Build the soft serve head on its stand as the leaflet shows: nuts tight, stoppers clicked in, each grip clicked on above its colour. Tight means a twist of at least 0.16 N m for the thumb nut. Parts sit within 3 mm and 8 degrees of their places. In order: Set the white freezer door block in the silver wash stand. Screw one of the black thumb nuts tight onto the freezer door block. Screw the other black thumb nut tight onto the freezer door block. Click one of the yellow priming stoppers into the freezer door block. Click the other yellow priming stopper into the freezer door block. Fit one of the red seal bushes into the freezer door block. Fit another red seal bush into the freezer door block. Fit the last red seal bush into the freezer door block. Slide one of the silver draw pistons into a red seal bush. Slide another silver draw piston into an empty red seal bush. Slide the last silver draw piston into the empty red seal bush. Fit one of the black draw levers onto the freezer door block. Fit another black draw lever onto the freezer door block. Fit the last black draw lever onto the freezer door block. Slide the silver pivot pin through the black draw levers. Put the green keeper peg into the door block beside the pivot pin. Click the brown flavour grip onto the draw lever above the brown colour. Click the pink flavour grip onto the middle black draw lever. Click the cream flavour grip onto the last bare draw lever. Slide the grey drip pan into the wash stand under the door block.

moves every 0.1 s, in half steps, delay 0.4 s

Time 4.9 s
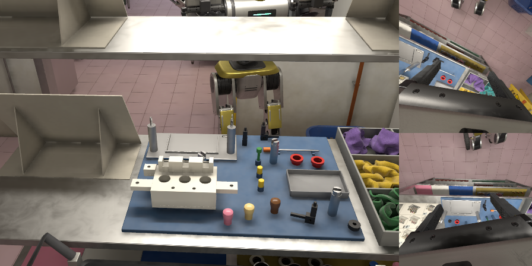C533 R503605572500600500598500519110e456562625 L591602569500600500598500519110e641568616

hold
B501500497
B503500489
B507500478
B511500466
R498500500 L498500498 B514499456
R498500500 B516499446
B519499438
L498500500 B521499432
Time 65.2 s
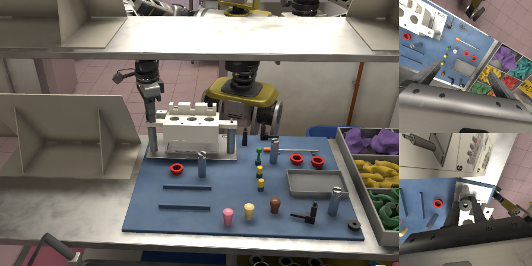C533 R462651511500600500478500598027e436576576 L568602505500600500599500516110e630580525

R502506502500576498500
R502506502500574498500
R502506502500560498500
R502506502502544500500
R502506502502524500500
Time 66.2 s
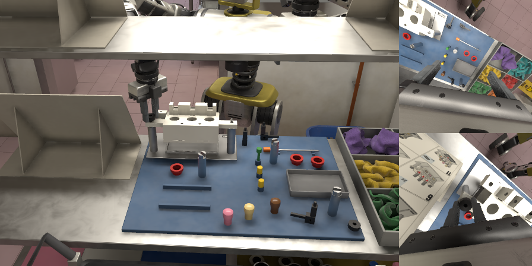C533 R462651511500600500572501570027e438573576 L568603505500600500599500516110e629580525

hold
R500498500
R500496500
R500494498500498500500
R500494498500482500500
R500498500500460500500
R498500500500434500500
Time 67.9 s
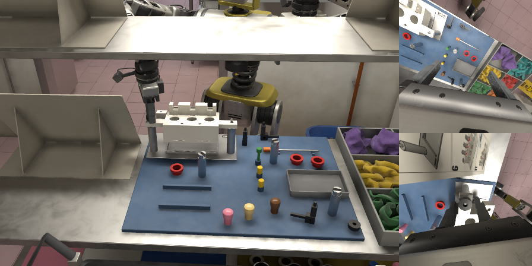C533 R462650511500600500458500591040e433580576 L568603505500600500599500516110e630580525

R500502500500404500500
R498500498500404500500
R500500500500406500500
R500500500500406500500e496508500
R500500500500404500500e498506500
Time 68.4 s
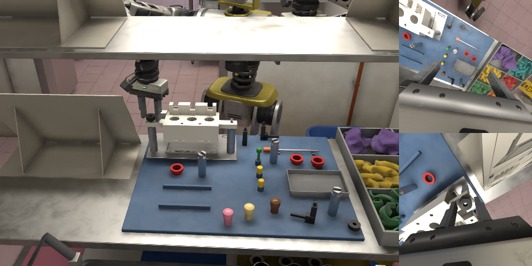C533 R462650512500600500403500525040e430584576 L568603505500600500599500516110e630580525

R500500500500404500500
R500500500500404500500
R500500500500404500500
R500500500500406500500
R500500500500406500500
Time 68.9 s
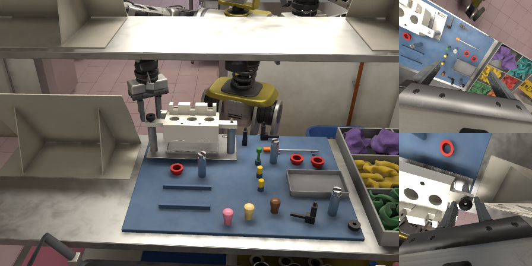C533 R462650512500600500414500449040e430587576 L568603505500600500599500516110e630580525

R500500500500404500500e498506498
R500502500500404500500e500504498
R500502500500406500500
R500500500500406500500
R500498498500404500500
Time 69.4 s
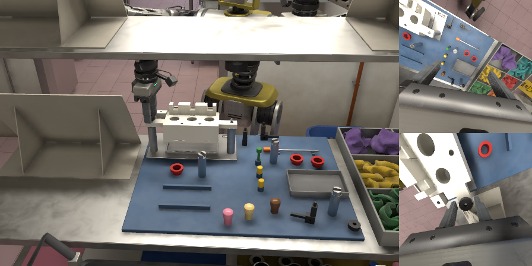C533 R462651512500600500493500400040e428591575 L568603505500600500599500516110e630580525

R502500500500404502500
R502500500500404500500
R500500500500404500500e498504500
R500500500500408500500e500502500
R500500500500424500500e500502500
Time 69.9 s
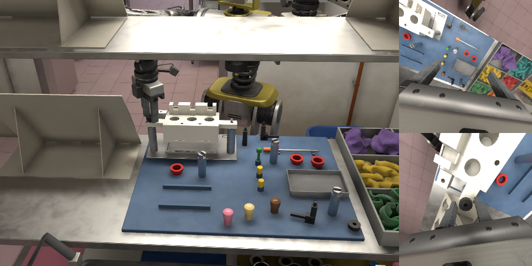C533 R462651511500600500572500431040e428593575 L568603505500600500599500516110e629580525

R500500500500446500500
R498500500500470500500
hold
hold
hold
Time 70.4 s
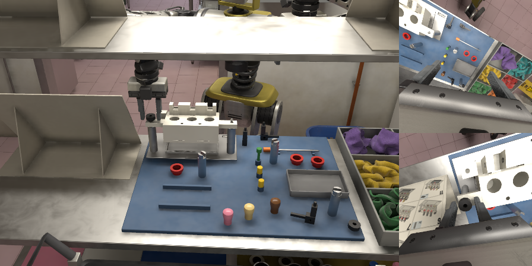C533 R462650511500600500600500502040e427595575 L568603505500600500599500516110e629580525

R500500500500500500495
hold
R500500500500500500495
hold
R500500500500502500495
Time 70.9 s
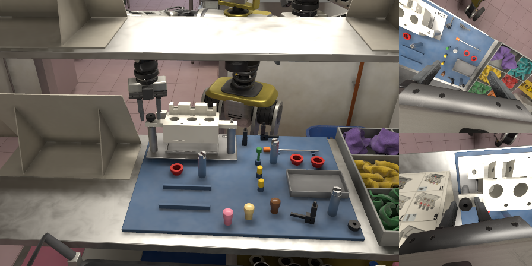C533 R462651511500600500599500511038e427595575 L568603505500600500599500516110e629580525

hold
hold
R500500500500500500495
hold
R500502500
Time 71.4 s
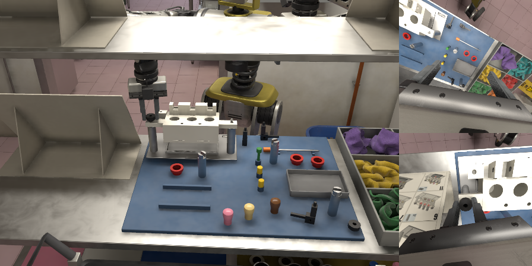C533 R462651511500600500599500510028e427595575 L568603505500600500599500516110e629580525

R500504500500510500500
R500504500500528500500
R502504500500552500500
R502504500500576500500
R502504500500592500500
R502504500500596500500
R500504500500596500500e504488500
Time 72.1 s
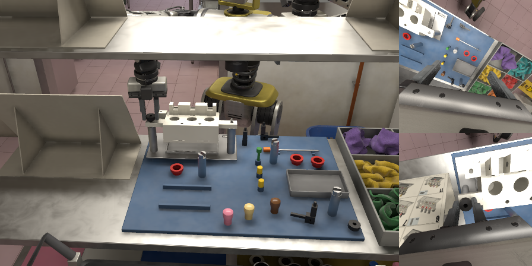C533 R462651511500600500600500496028e427595575 L568603505500600500599500516110e629580525

R500504500500596500500e504486500
R500504500500598498500e502490500
R500502500500596498505
R500504500500596498500
R500504500500596500500
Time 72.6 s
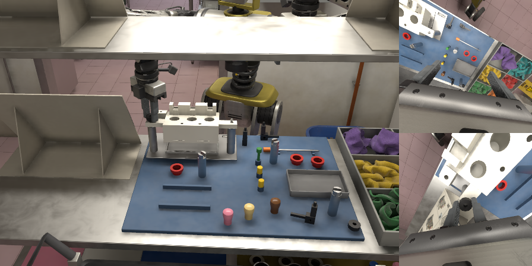C533 R462651511500600499565500424028e428593575 L568603505500600500599500516110e629580525

R500502500500596500500
R500502502500596498505e504486502
R500502502500596500500
R502502502500594500500
R502502502500594500500
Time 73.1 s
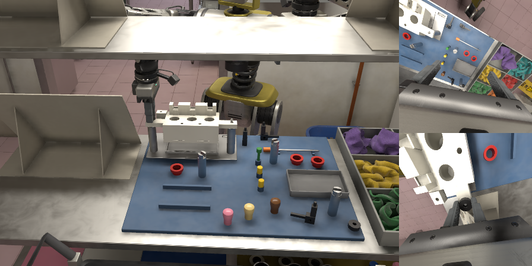C533 R462651511500600500473499404027e429590575 L568603505500600500599500516110e629580525

R502502502500596500500
R502502502500596498500
R502502502500596498500e506484500
R502502502500594500500
R502502502500594500500
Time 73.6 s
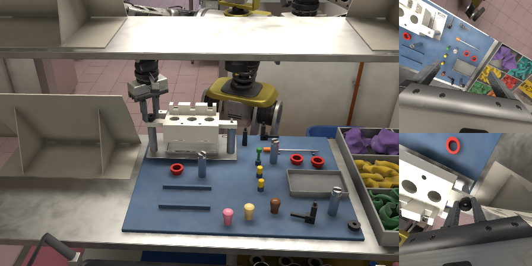C533 R462651511500600500413499451027e430588575 L568603505500600500599500516110e629580525

R502502502500596498500
R502502502500596498500
R502502502500596498500
R502502502500596498500
R502500502500594498500e510480500
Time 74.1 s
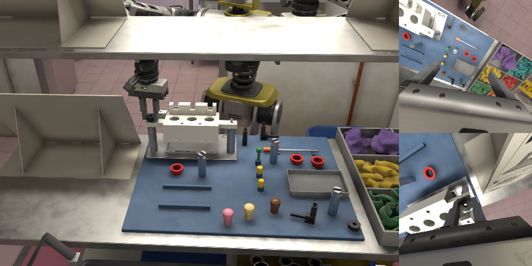C533 R462651511500600499410500544027e431583576 L568603505500600500599500516110e629580525

R502500502500594498500
R502500502500596500500
R504500502500596500500
R502500502500596498500
R502500502500594498500
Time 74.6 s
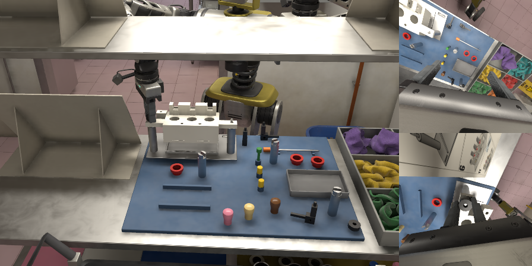C533 R462651511500600500476500597027e433579576 L568603505500600500599500516110e629580525

R502500502500584500500
R502500502500566500500
R502500502500542498500
R502500502500520500500
hold
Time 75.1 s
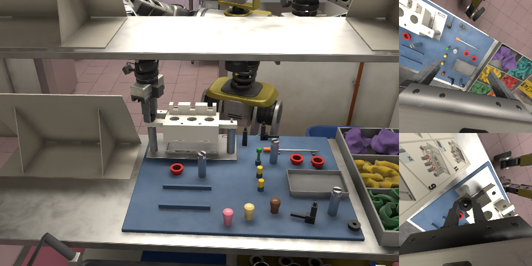C533 R462651511500600500552500586027e435576576 L568603505500600500599500516110e629580525

hold
R500500502500498500514
R500500502500498500513
R500500500
hold
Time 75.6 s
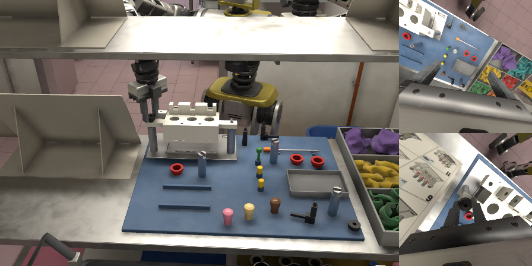C533 R462651511500600500573500569027e437574576 L568603505500600500599500516110e629580525

hold
hold
R500500500500496500500
R500500500500480500500
R500500500500460500500
R500500500500434500500e494508500
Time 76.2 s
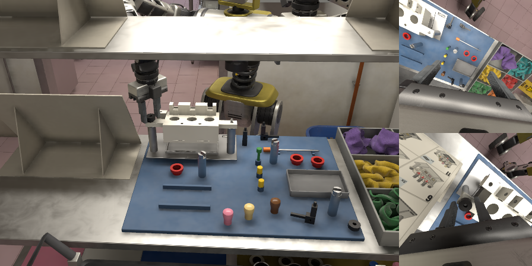C533 R462651511500600500572500569040e437574576 L568603505500600500599500516110e630580525

R500500500500412500500e492512500
R500500500500404500500e490516500
R500500500500402500500
R500500500500402500500
R502500500500402500500
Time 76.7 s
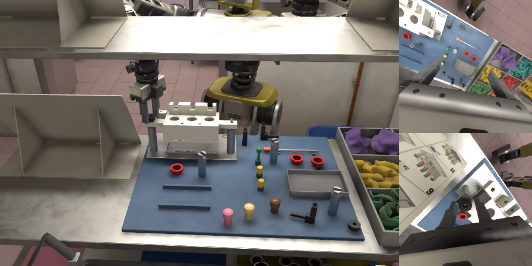C533 R462651511500600500550500587040e436576576 L568603505500600500599500516110e630580525

R500500498500402500500
R500500500500402500500
R500500500500404500500
R500502500500404500500e496510500
R500502500500402500500
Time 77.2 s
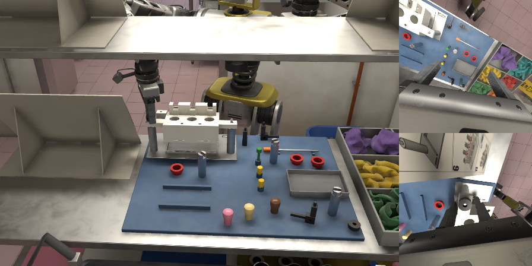C533 R462651511500600500463500593040e433580576 L568603505500600500599500516110e629580525

R500500500500402500500
R500500500500402500500
R500500500500402500500
R500500500500402500500
R500500500500402500500e496506500
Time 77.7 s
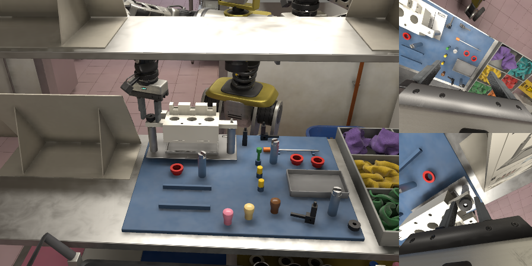C533 R462651511500600500402500520040e431585576 L568603505500600500599500516110e629580525

R500500500498402500500
R500500500500402500500
R500500500500404500500
R500500498500404500500
R500500500500402500500
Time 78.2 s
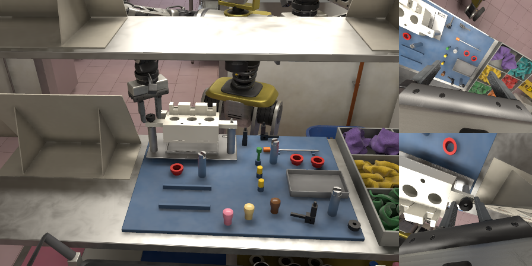C533 R462651511500600500423500436040e429588575 L568602505500600500599500516110e629580525

R500500500500402500500
R500500500500402500500e498504500
R500500500500402500500e500502500
R500500500500402500500
R500500500500402500500
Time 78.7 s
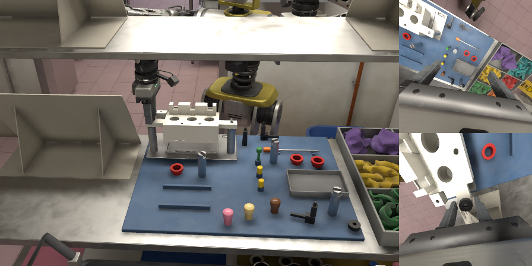C533 R462651511500600500502500400040e428592575 L568603505500600500599500516110e630580525

R500500500500402500500
R500500500500402500500
R500500500500402500500
R500500500500406502500e500502500
R500500500500422502500e500498500
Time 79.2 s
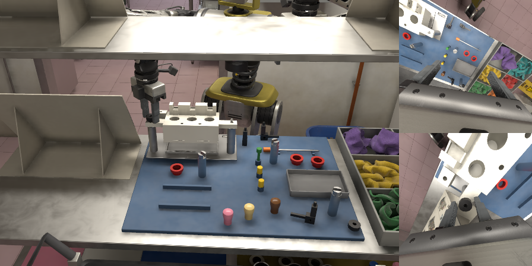C533 R462651511500600500574500433040e428593575 L568603505500600500599500516110e629580525

R502500500500444500500
R500500500500470500500
hold
hold
hold
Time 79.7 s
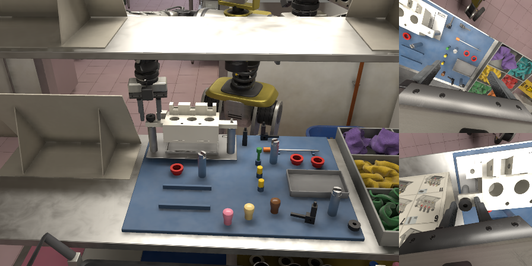C533 R462651511500600500599500511040e427595575 L568602505500600500599500516110e629580525

R500500500500500500495
hold
R500500500500500500495
hold
R502500500500500500495
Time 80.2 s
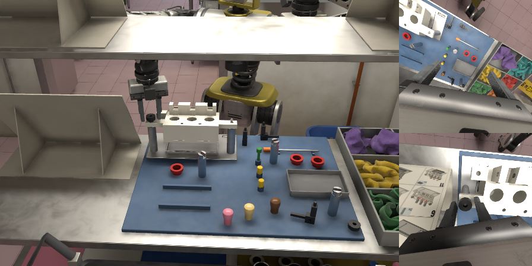C533 R462651511500600500597500524040e427595575 L568603505500600500599500516110e630580525

hold
R502500500500500500495
hold
R502502500
R502504500
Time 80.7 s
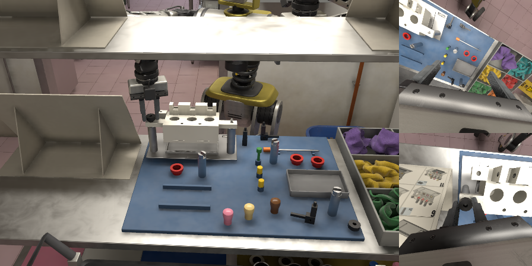C533 R462651511500600500597500524029e427595575 L568603505500600500599500516110e630580525

R502504500500510498500
R502504500500530498500
R502504500500556500500
R502504500500580500500
R502504500500594498500
R502504500500598498500e502490502
R502504500500600500500
R502504500500600500500
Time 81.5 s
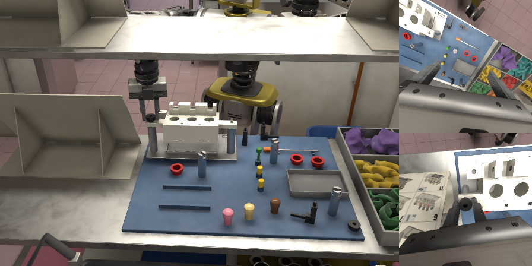C533 R462651511500600500600500496029e427595575 L568603505500600500599500516110e630580525

R502504500500600498500
R502502500500600498500
R502502500500600500500e504488500
R500502500500600500500e504486500
R500502500500600500500e502488500
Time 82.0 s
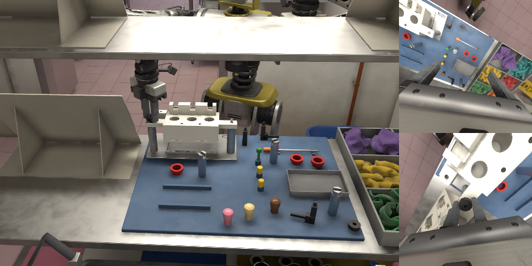C533 R462651511500600500566500425029e428593575 L568603505500600500599500516110e630580525

R502502500500600498500e502490500
R502502502500600498500e504490502
R502502502500598500500e504490502
R500502502502598500500e504490500
R498502504502600500500e504488500
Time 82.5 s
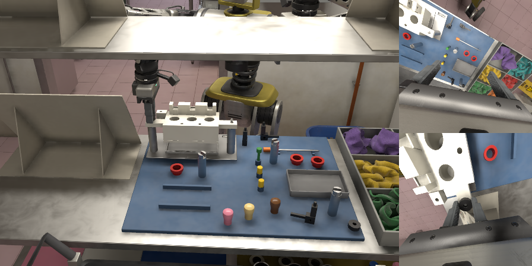C533 R462651511500600500473500404029e429590575 L568602505500600500599500516110e630579525

R500502504502600500500e504488502
R500502504502598500495e504488502
R500502506500598500500e504488502
R500502506500598500500e504486502
R502502506502598498500e506486500
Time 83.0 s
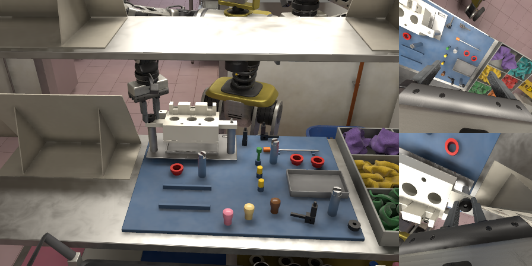C533 R462651511500600499407500463027e430587575 L568603505500600500599500516110e629580525

R502502506502600498500
R504502504502600498500
R504502504502598498500
R504500504500598498500
R506500504500598498500
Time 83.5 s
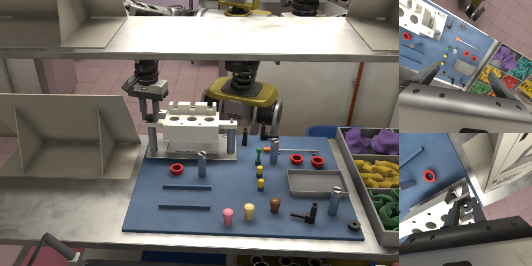C533 R461651511500600499413500549027e431583576 L568603505500600500599500516110e629580525

R506500502500598498500
R506500502500598498500e514480498
R506500500500598498500e516478499
R506500500500598498500
R506500500500588498500
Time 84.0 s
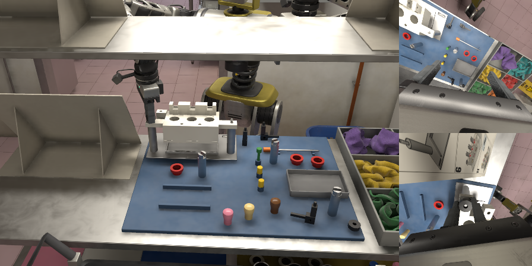C533 R461651511499600499477500597027e433580576 L568603505500600500599500516110e629580525

R506500500500570498500
R504500498500544498500
R504500498500520498500
hold
hold
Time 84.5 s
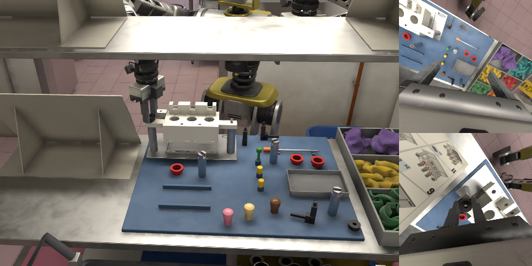C533 R461651512499600500560500580027e436575576 L568602505500600500599500516110e629580525

R504500498500498498514
R504500498500498498513
hold
hold
hold
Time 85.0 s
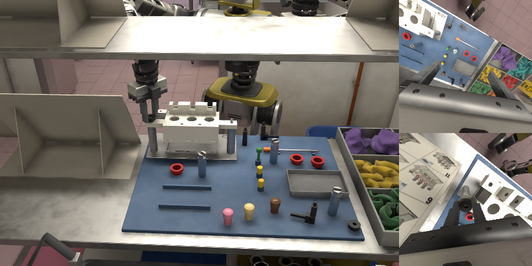C533 R461651512500600500575500566028e437574576 L568602505500600500599500516110e629580525

hold
R500500500500496500500
R500500500500480500500
R500500500500458500500
R500500500498432500500
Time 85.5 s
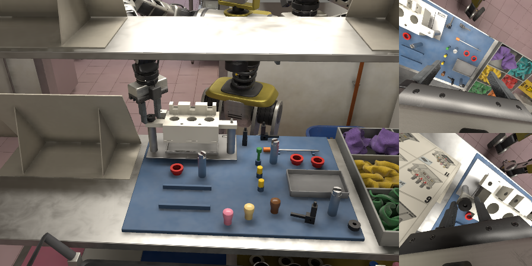C533 R462651511500600500574500567040e437575575 L568603505500600500599500516110e629580525

R500500500498414500500
R500500500500404502500
R500500500500402502500
R500500500500402500500
R500500500500402500500e492512500
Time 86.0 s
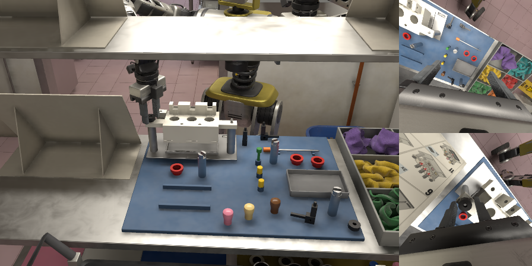C533 R462651511500600500552500586040e435576576 L568603505500600500599500516110e629580525

R500500500500402500500e494510500
R500500500500402500500
R500502500500402500500
R498500500500402500500
R500500500500402500500
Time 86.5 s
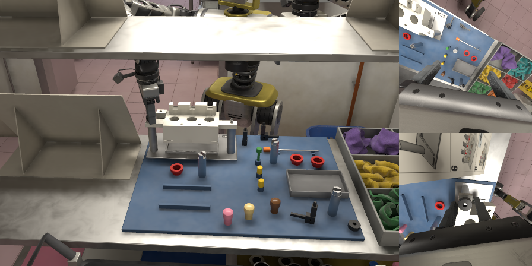C533 R462651511500600500458500591040e432581576 L568602505500600500599500516110e630580525

R500500500500402500500
R500500500500400500500
R500498500500400500500e496506500
R500498500500402500500e498504500
R500500500500402500500
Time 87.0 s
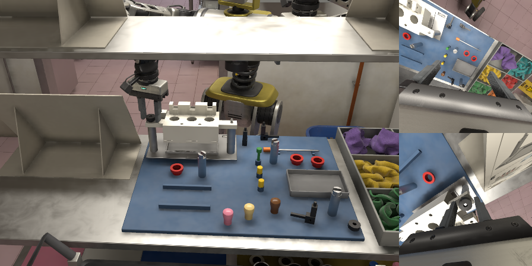C533 R462651512500600500403500523040e430586576 L568603505500600500599500516110e630580525

R500502500500402500500
R500500500500402500500
R500500500500402500500
R500500500500402500500
R500500500500402500500e498506502
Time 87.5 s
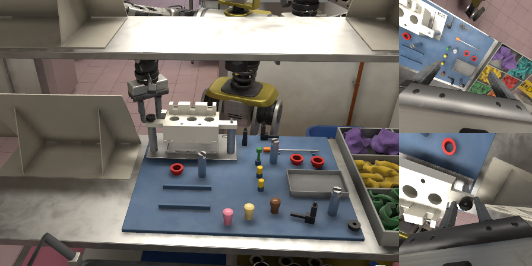C533 R462651512500600500417500444040e429588575 L568603505500600500599500516110e630580525

R500500500500402500500e498504502
R500500500500402500500e498506500
R500500500500402500500
R500502500500402500500
R500502500500402500500
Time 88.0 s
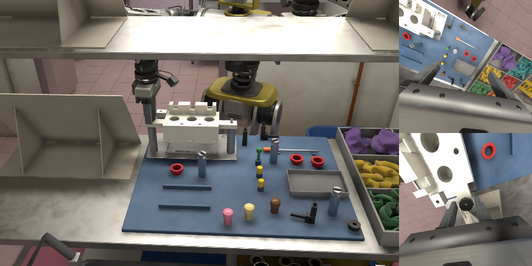C533 R462651512500600500501500400040e428591575 L568603505500600500599500516110e629580525

R500500500500400500500
R500500500500400500500
R500500500500402500500e500502500
R500500500500406500500
R502500500500422500500
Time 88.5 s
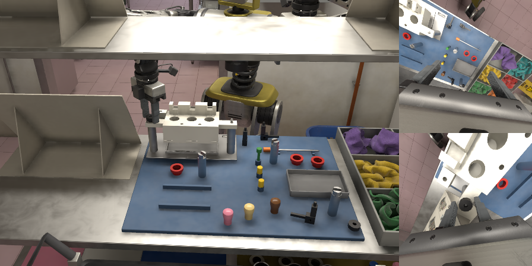C533 R462651511500600500579500439040e427595575 L568603505500600500599500516110e629580525

R502500500500444502500
R500500500500470502500
R500500500500488500500
R500500500
hold
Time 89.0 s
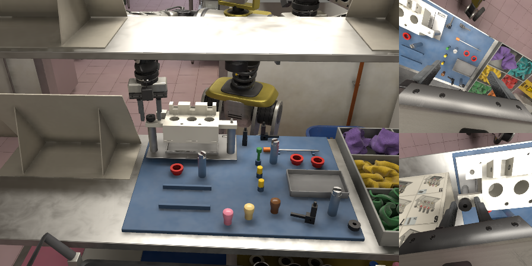C533 R462651512500600500599500510040e427596575 L568603505500600500599500516110e629580525

R500500500500502500495
hold
R500500500500500500495
hold
R502500500500500500495
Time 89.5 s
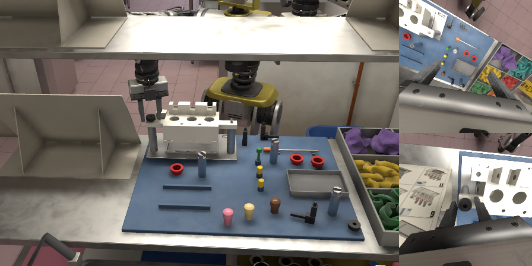C533 R462651512500600500597500524040e427596575 L568603505500600500599500516110e629580525

hold
R502500500500500500495
R502502500
R502504500500504500500
R502504500500520500500
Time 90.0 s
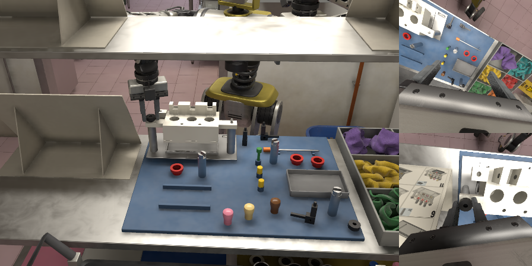C533 R462651511500600500597500524029e427596575 L568603505500600500599500516110e629580525

R502504500500542500500
R502504500500568500500
R502504500500588500500
R502504500500598500500e502490502
R502504500500600498500e502488502
R500504500500600500500
R500504500500600500500
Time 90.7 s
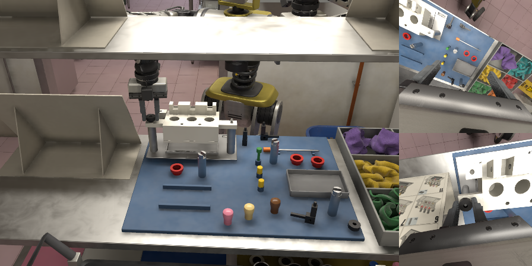C533 R462651511500600500599500487029e427595575 L568603505500600500599500516110e629580525

R500504500500600500500
R500504500500600500500
R500504500500600500500
R500504500500600500500e502486502
R500504500500600500500e502484502
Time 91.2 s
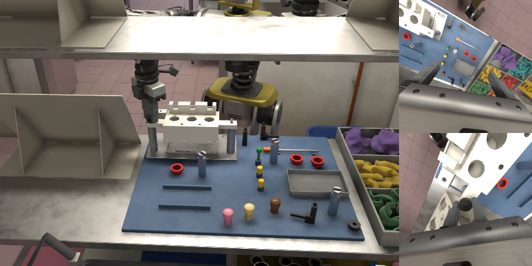C533 R462651511500600500552500414029e428593575 L568603505500600500599500516110e629580525

R500502502500600500500e502488502
R500502502500600500500e502490504
R500502502500600500500e502490504
R500502502500600500500e502490502
R500502502500600500500e504488502
